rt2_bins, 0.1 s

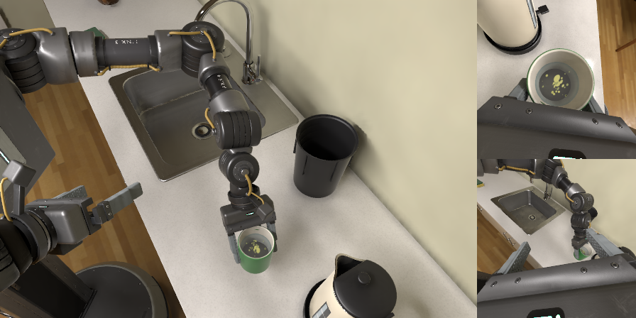R 377 38 1342, 18 85 -50, 92 4 39, 110. L 608 133 1044, 32 -49 -81, -83 -56 0, 77. Camera 669 -205 1846, -17 58 -80, 96 27 -1

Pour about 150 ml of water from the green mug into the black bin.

0 128 128 128 128 128 128 0 128 132 131 128 128 129 101
